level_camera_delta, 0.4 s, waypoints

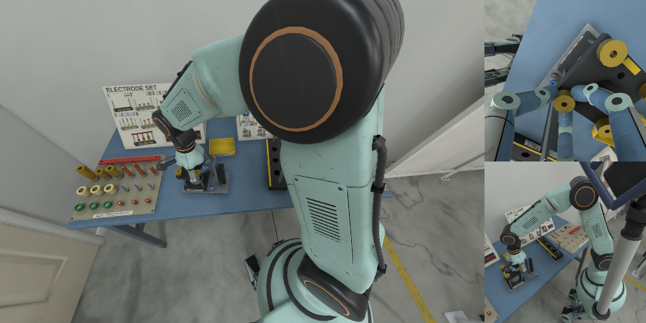R -167 513 317, 0 100 0, -10 0 99, 19, tips 0 -18 146, 14 8 146, -15 9 146. Base. Head -24 54. Camera 1520, 0 81 58, 100 0 0

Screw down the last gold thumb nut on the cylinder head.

R500500498500499500513t500493500i508505501m494503501 B500500500
